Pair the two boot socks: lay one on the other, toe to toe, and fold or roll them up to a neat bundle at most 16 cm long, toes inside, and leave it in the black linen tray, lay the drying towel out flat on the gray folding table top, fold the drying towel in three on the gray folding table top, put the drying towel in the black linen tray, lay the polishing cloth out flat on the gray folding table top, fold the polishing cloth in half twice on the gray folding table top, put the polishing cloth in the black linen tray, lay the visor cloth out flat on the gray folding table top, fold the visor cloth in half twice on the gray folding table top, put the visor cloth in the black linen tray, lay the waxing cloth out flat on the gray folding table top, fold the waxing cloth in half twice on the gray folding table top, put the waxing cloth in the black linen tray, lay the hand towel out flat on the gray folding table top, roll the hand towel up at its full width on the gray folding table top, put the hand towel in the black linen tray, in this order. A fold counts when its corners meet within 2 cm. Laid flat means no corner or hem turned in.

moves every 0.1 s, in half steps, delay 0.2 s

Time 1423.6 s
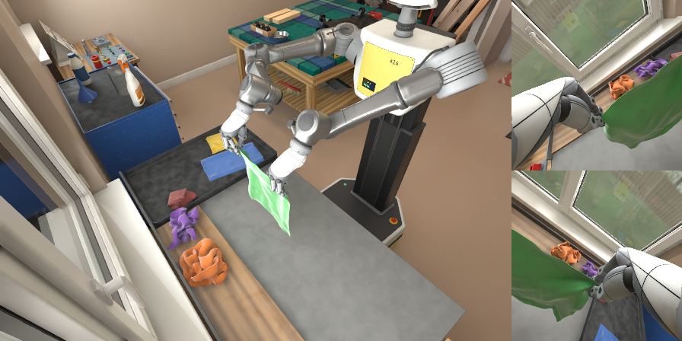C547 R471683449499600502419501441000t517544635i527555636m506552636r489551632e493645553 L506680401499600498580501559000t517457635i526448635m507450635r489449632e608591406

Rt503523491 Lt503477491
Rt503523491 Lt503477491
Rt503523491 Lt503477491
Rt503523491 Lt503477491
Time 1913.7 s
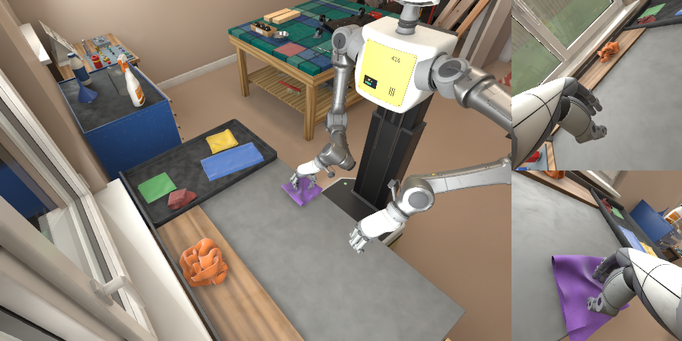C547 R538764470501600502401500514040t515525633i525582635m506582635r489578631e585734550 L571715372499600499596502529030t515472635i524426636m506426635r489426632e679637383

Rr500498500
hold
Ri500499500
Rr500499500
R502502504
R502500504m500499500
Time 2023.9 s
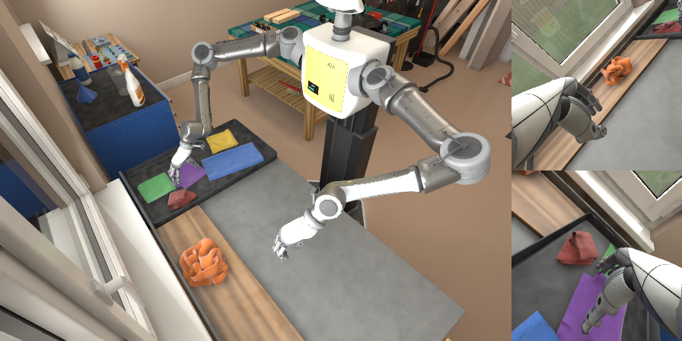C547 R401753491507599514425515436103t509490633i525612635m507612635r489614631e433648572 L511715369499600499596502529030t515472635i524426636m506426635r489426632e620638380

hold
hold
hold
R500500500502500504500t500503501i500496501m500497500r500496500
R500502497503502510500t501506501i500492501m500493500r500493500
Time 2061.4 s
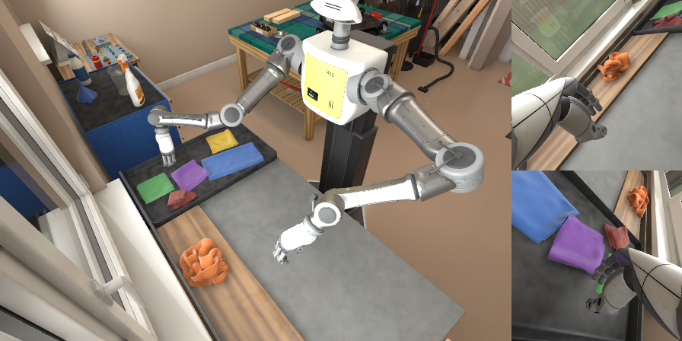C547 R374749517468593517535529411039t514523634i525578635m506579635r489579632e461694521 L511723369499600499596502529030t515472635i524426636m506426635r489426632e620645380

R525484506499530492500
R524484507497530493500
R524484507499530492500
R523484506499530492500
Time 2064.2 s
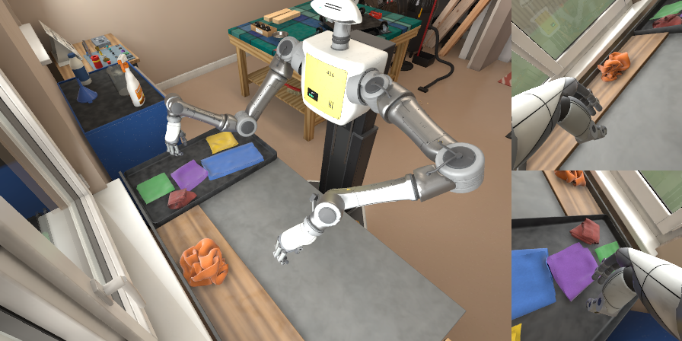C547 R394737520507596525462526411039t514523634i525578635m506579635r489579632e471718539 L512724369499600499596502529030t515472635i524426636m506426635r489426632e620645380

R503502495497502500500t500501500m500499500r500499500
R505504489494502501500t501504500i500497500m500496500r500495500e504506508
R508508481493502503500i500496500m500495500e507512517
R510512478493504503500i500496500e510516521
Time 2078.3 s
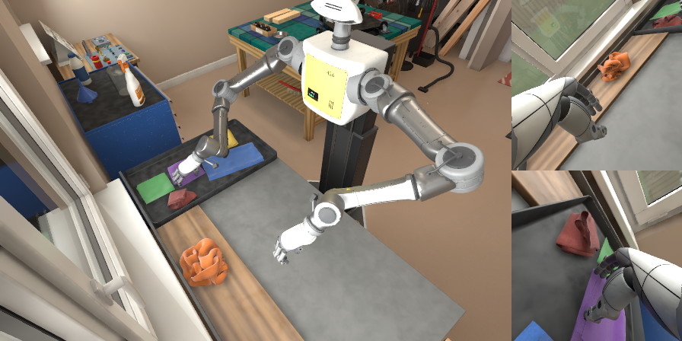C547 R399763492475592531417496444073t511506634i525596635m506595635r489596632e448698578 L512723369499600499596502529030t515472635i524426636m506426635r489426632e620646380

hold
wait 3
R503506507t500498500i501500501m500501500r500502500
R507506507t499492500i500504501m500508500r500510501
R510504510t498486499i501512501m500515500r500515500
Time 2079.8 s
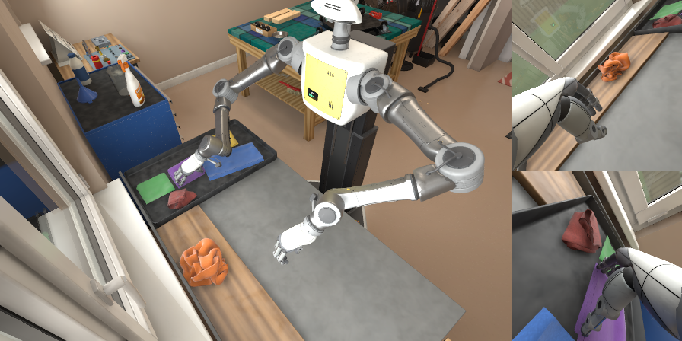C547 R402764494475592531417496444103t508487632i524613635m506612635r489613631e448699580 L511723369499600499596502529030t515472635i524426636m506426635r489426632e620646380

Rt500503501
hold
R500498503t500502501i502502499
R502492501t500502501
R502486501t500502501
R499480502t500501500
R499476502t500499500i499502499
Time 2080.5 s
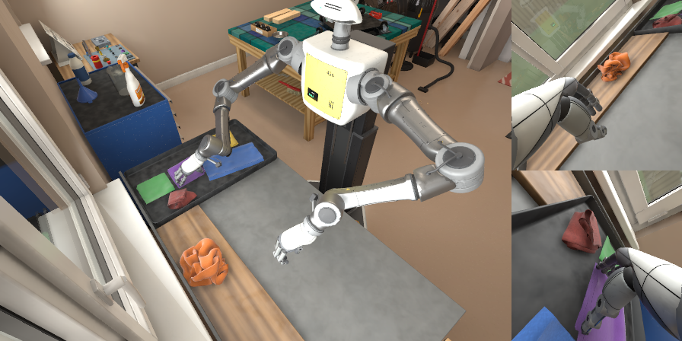C547 R403764494475592531417497444103t509490633i525612635m506612635r489613631e448699580 L511723369499600499596502529030t515472635i524426636m506426635r489426632e620646380

R500476500
R499478502498500496500i499502499
R495480504498496489500
R492480504497494483500
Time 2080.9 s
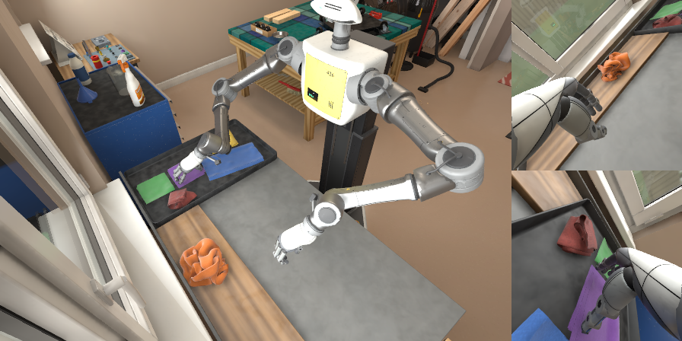C547 R402759494475592531417497444103t509490633i525609636m506612635r489613631e447697580 L511723369499600499596502529030t515472635i524426636m506426635r489426632e620645380

R491478506497492481500
R489480509497492481500
R486480510497492481500
R485482511498494479500
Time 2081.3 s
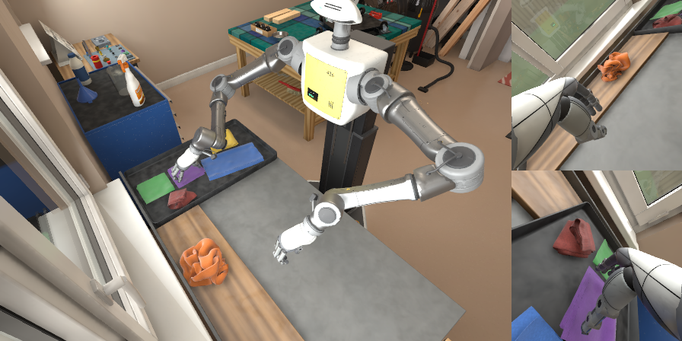C547 R401756494484594529419504441103t509490633i524608636m506612635r489613631e445693583 L511723369499600499596502529030t515472635i524426636m506426635r489426632e620645380

R481482513498494479500
R478484514495492479500
R479484517495492479500
R481484513497494481500
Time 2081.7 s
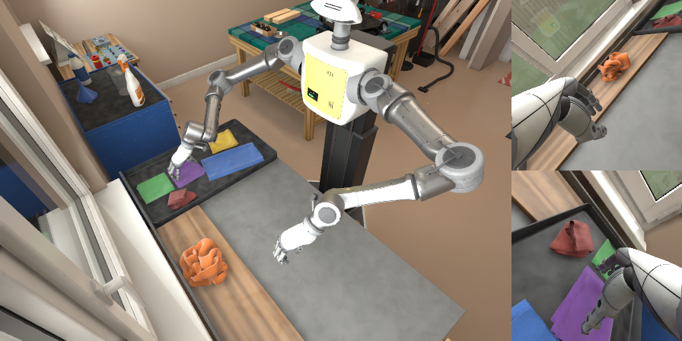C547 R399752496497596527424515437103t509490633i524608636m506612635r489613631e443687584 L511723369499600499596502529030t515472635i524426636m506426635r489426632e620645380

R484488513498496486500e489476495
R490494510499496492500
hold
hold
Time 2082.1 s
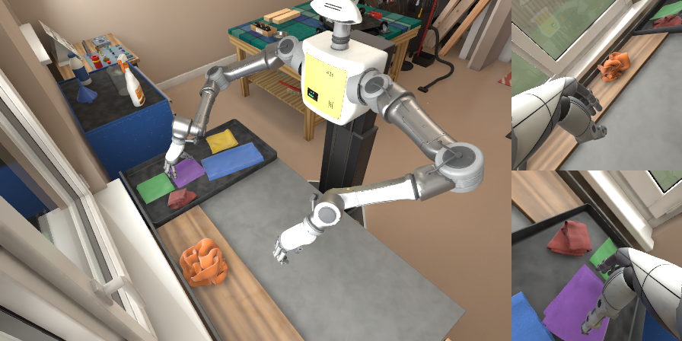C547 R395750498509596525430524433103t509490633i524608636m506612635r489613631e441682585 L511723369499600499596502529030t515472635i524426636m506426635r489426632e620646380

R502498501
hold
hold
R501496506498494499500t501506501i501502499m500497500r500496500
R502494511498488499500t501508501i501500499m500495500r500494500
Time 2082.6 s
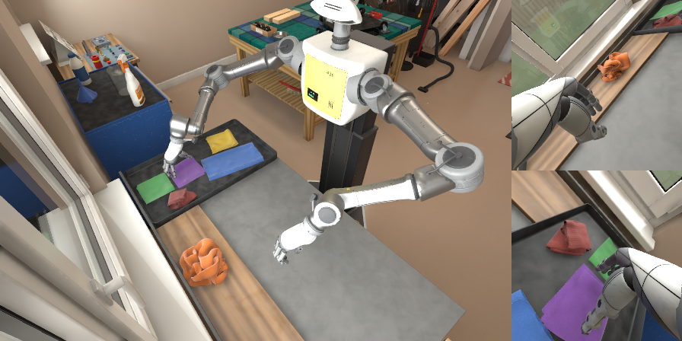C547 R394749499510596525431525432103t509490633i524608636m506612635r489613631e440681586 L511723369499600499596502529030t515472635i524426636m506426635r489426632e620646380

R502492514498480499500r500494500
R503490517497474498500m500495500r500496500
R503490517495470497500i500504498
R503492519495470497500
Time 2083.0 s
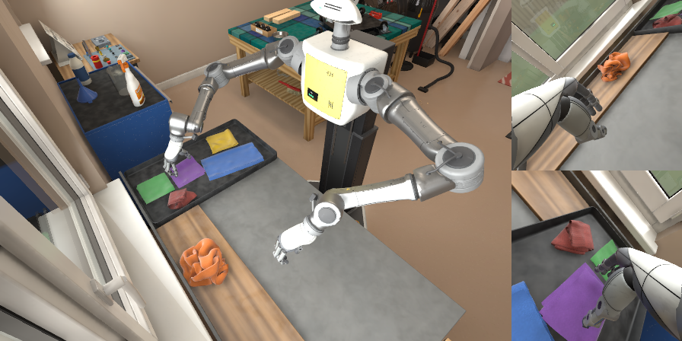C547 R394748501508597525439525425092t510497634i525603637m506608635r489607631e440679588 L511723369499600499596502529030t515472635i524426636m506426635r489426632e620646380

R505494518497470498500t500504500i500506498
R506496519497470498500t500513501i500501500m500497500
R507496517495470497500t500499500i500506498m500499500
R506496519496470495500i500504498
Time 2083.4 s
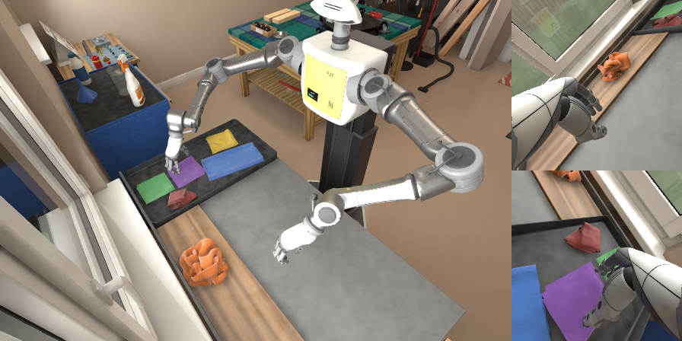C547 R395747504504597524458523412088t510500634i525604637m506605635r489606631e440676592 L511723369499600499596502529030t515472635i524426636m506426635r489426632e620646380

R503494519498470496500m500501500
R505496518497472498500m500501500
R507498517497472498500
R509500519497470498500
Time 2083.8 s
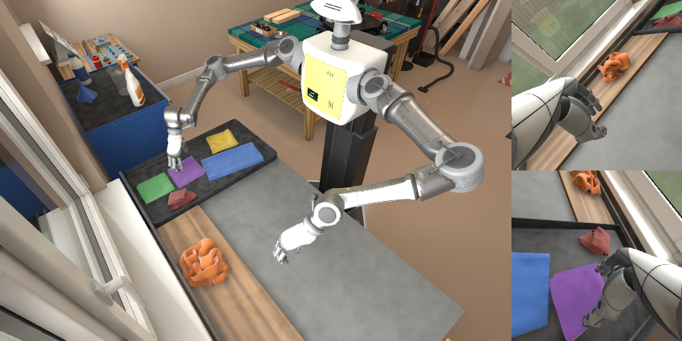C547 R395747508502597522479522405089t510498634i524603637m506604635r489606631e440674595 L511723369499600499596502529030t515472635i524426636m506426635r489426632e620646380

R509500519498470499500t500506501i500505499m500498500
R509504519498470499500t500516501i501500500m500495500
R511506520498470499500t501525501i500494501m500493500
R510506521498470499500t499494499i501506498m500502500
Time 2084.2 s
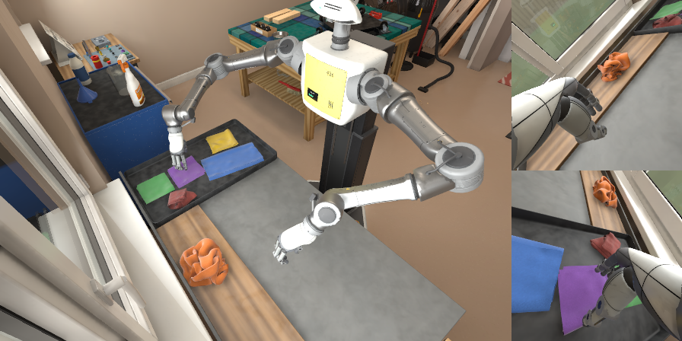C547 R396747512498598520501520402087t510500634i524605637m506603635r489606631e440673597 L511723369499600499596502529030t515472635i524426636m506426635r489426632e620646380

R511508520498470499500i500507498m500505500
R512510518498470499500
R512512518498470499500i500505498
R512514521498470499500e499502492
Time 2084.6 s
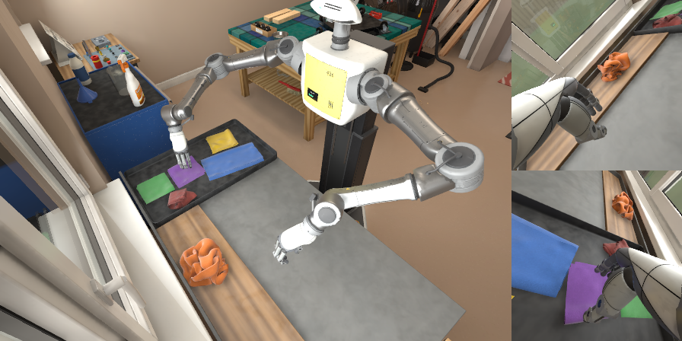C547 R398749516494598518523519404086t510501635i525603637m506604635r489606631e441673598 L511723369499600499596502529030t515472635i524426636m506426635r489426632e620646380

R512514521498470499500
R511512520498472499500t500501500i500507498
R511510515498478499500t500511501i500503499m500497500
R508506510498484499500t501521501i500496501m500494500
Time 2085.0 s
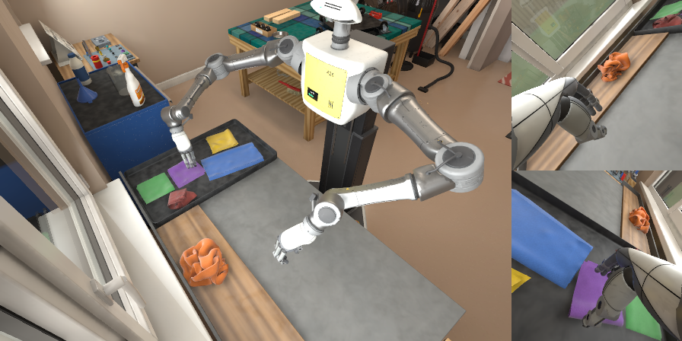C547 R400752520491599514544517412090t510497634i524603637m506605635r489606631e441673598 L511723369499600499596502529030t515472635i524426636m506426635r489426632e620645380

R503502507500490500500t501526500i500491502m500492500
R502500504t499490499i501503498m500503500
Ri501508497
Ri501509497
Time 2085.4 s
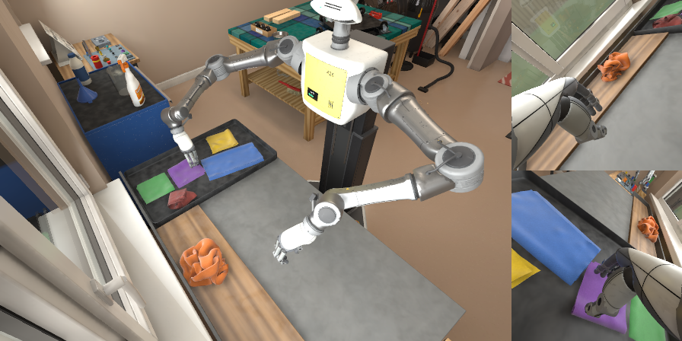C547 R400754521490599513553516417063t513519635i524598638m506598635r489606631e441675597 L511723369499600499596502529030t515472635i524426636m506426635r489426632e620645380

Ri500507497
Ri500505498
Ri500505498
R503500500i501505498
R504504498i501505498
R504508498i501505498
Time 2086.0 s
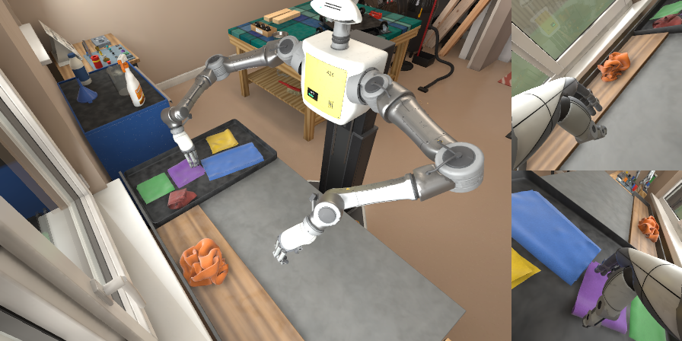C547 R400754521490599513553516417090t510497634i524603638m506605635r489606631e441675597 L511723369499600499596502529030t515472635i524426636m506426635r489426632e620645380

R504508498500498500500i500505498
R504510498i500505498
R502510497i500505498
R502510497i500505498
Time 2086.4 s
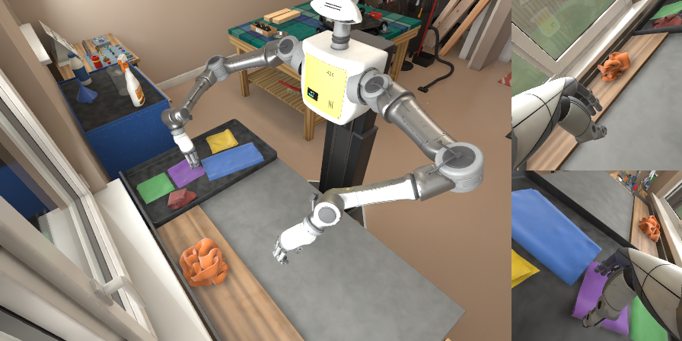C547 R401755521490599513553516417090t510497634i525603638m506605635r489606631e441676597 L511723369499600499596502529030t515472635i524426636m506426635r489426632e620645380

R503510500i500505498
R503512502498498499500i501505498
R500512503i501505498
R502508501i501505498
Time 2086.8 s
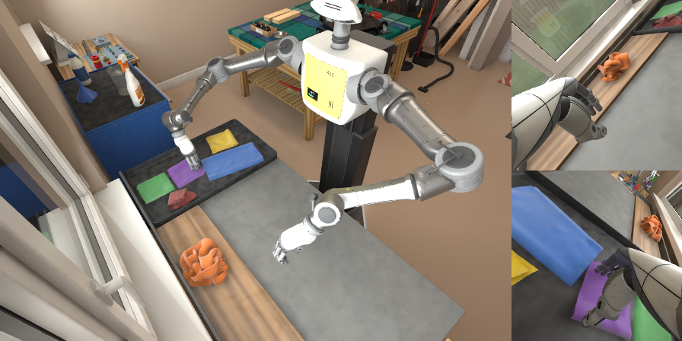C547 R401758520490599513554516417090t510497634i524603637m506605635r489606631e441677595 L511723369499600499596502529030t515472635i524426636m506426635r489426632e620645380

R503506500i500504498
Ri500504498
Ri500504498
Ri500505498
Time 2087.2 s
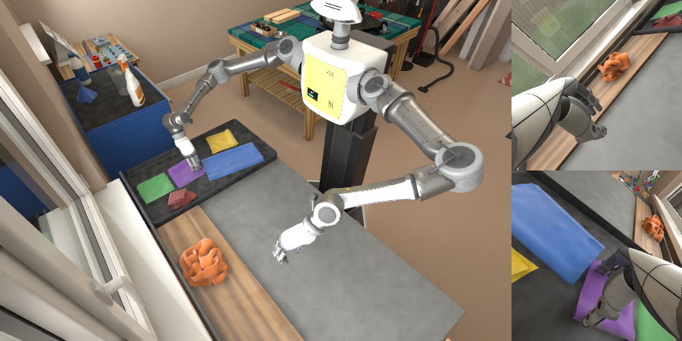C547 R401760520490599512555515418090t510497634i525603637m506605635r489606631e442679595 L511723369499600499596502529030t515472635i524426636m506426635r489426632e620645380

Ri500505498
Ri501505498
Ri501505498
R502500501i501505498
Ri500505498
R502502501i500505498
Ri500505497
Ri500506496
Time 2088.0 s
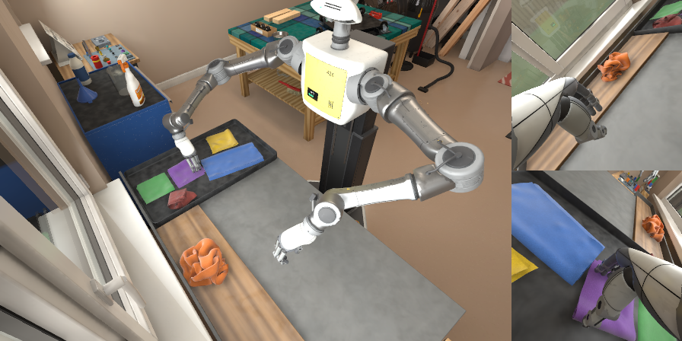C547 R401761520490599512555515418090t510497634i525603638m506605635r489606631e442679594 L511723369499600499596502529030t515472635i524426636m506426635r489426632e620645380

Ri500505496
Ri500500498
Ri500497501
hold
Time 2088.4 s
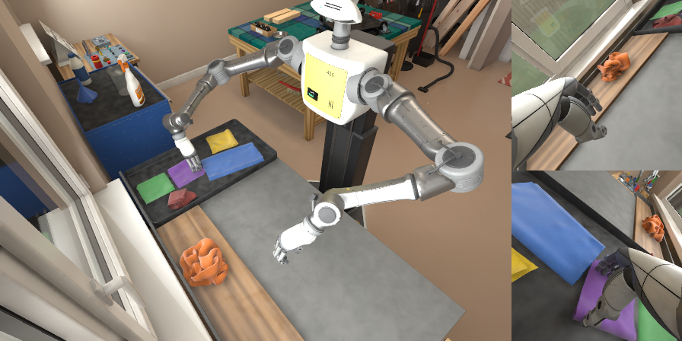C547 R401761520490599512555515418092t510497634i525608634m506605635r489606631e442679594 L511723369499600499596502529030t515472635i524426636m506426635r489426632e620645380

Rt500501500i500493502m500498500r500497500
R502502501497500498500t501504500i500494501m500495500r500494500
R503504500492500497500
R503504500491500496500t501504500m500496500
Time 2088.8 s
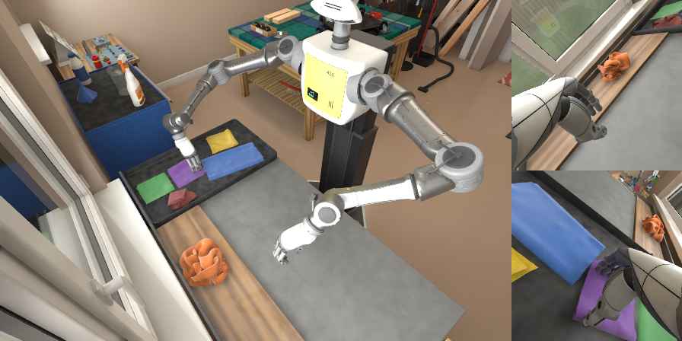C547 R401761520490599512555515418090t510497634i525604635m506604635r489605631e442679594 L511723369499600499596502529030t515472635i524426636m506426635r489426632e620645380

R502502501493500495500t500502500i500499500m500499500r500497500
R502504501493500495500t500506500i500496500m500498500r500494500
R502504501492500494500t500506500m500498500
R502502501493500495500t500506500i500496500m500497500r500496500
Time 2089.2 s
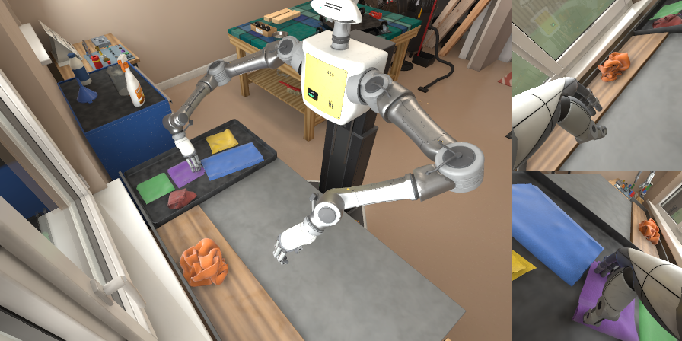C547 R402762519493600506555509417081t511502634i525599636m506600635r489600631e442681595 L511723369499600499596502529030t515472635i524426636m506426635r489426632e620645380

R502502501495500497500t500504500i500496500m500497500r500496500
R502502501495500497500t500502500m500497500r500496500
R502502501495500497500m500497500r500496500
Ri500498500m500497500r500497500
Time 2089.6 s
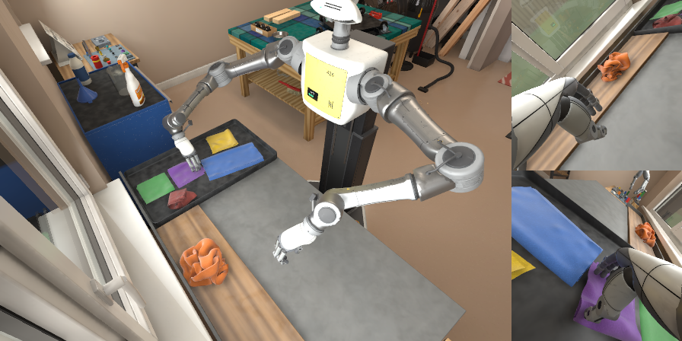C547 R402763519497600502555503417071t512508634i525595636m506597635r489593631e443682594 L511723369499600499596502529030t515472635i524426636m506426635r489426632e620645380

hold
Rr500498500
hold
Rm500499500
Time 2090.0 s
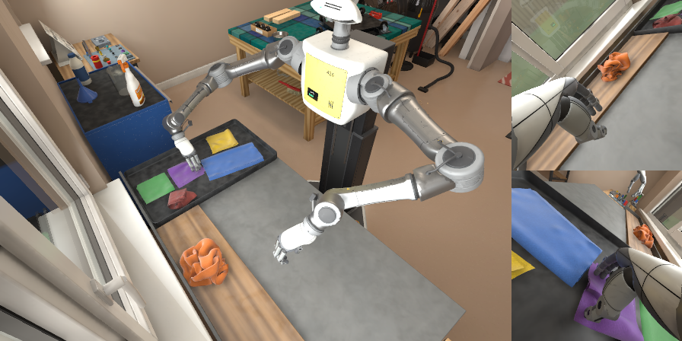C547 R402763519499600500555500417068t512509634i525592636m506594635r489588631e443683594 L511723369499600499596502529030t515472635i524426636m506426635r489426632e620645380

hold
Rt500499500
R502500504
R502502504
R502502501
hold
R502504501
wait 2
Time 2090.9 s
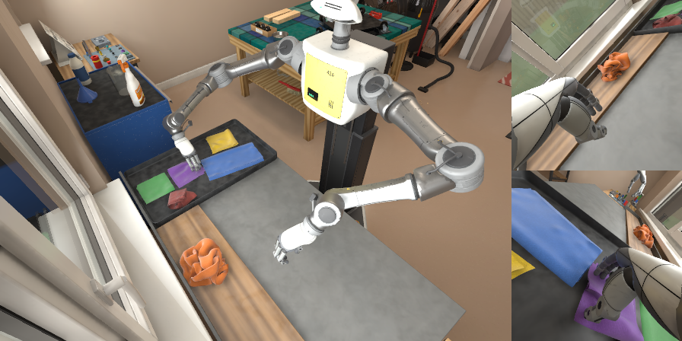C547 R402763519498600499555500417069t512508634i525592636m506593635r489588631e443683594 L512723369499600499596502529030t515472635i524426636m506426635r489426632e620645380

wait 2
R503502500t500499500i500502500m500501500r499502501
R505502496498500499500t499492501i500509501m500508501r500510501
R506504495t498485500i500516501m500516501r500521501
R507504493t498484499i500517499m500518500r500519499
R507504493t498487497i500513497m500515499r500513499
R507504493t499489497i500508497m500511499r500507499
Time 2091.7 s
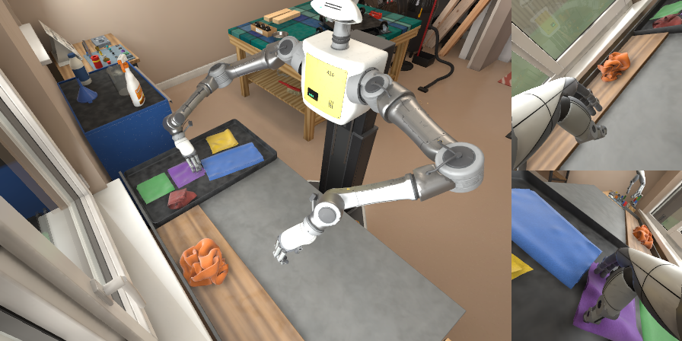C547 R403763518499600499555500417084t510501635i525601637m506601636r489598632e443683594 L511723369499600499596502529030t515472635i524426636m506426635r489426632e620645380

R507504493t499491497i500506498
R510502492t500498500m500505500r500502500
R509500494t500503501i501504499m500502500
R504502498500500500500i501501499
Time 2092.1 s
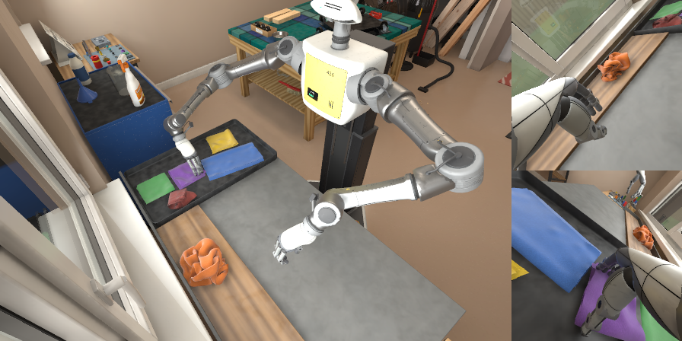C547 R404763516499600499555499417103t508487632i524612635m506616635r489613631e443684593 L511723369499600499596502529030t515472635i524426636m506426635r489426632e620645380

Ri500499500m500499500
Rm500498500
Rm500497500
Rm500496501
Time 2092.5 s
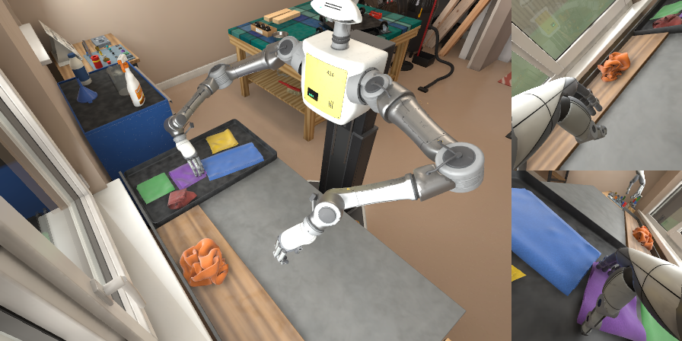C547 R404764515499600498555499417103t509489633i525614634m507618635r489614631e443684593 L511723369499600499596502529030t515472635i524426636m506426635r489426632e620645380

Rm500496501
Rm500495501
R503500502m500495501
R503494502m500495501
R502488501m500495501
R500480500
R502472501m500501500
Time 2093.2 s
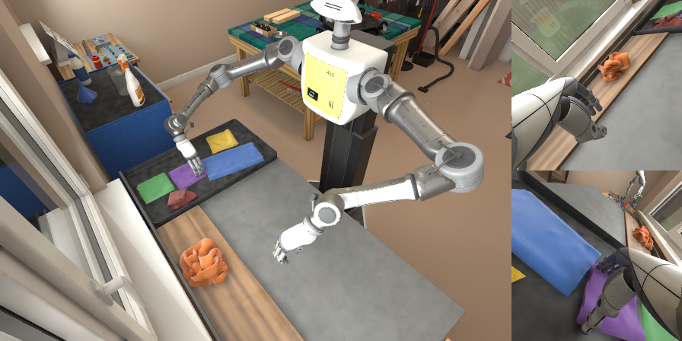C547 R405763515499600498555499417103t509490633i525613634m507612635r489614631e444684594 L511723369499600499596502529030t515472635i524426636m506426635r489426632e620645380

R502472501502502501500
R500474500503504502500
R498476499506508502500m500501500
R496476502509512504500
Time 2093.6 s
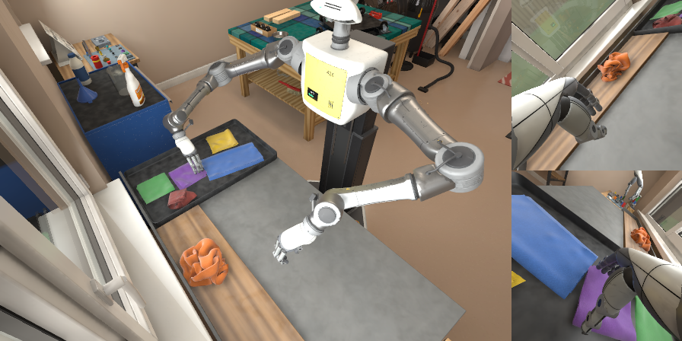C547 R405758515499600499554500416103t509490633i525613634m507612636r489614631e443682595 L511723369499600499596502529030t515472635i524426636m506426635r489426632e620645380

R494476501511514505500
R490476500510514507500
R486478500511514505500
R481478499511514505500
